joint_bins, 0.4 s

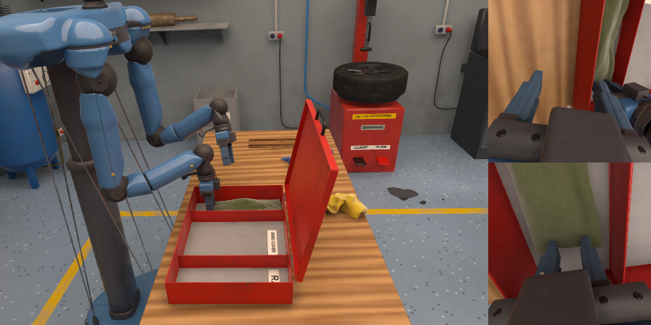R joints -27 -9 114 -1 -103 27, 353 -80 37, 3 1 -100, 0 -100 -1, 30. L joints -11 -2 125 22 -108 14, 420 70 150, 15 -40 -91, -13 -92 38, 70. Torso joints 762. Base. Camera 547 -1281 834, -4 89 -45, 100 3 -4

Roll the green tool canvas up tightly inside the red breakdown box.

128 130 124 128 128 128 81 128 128 128 128 128 128 191 128 128 128 128
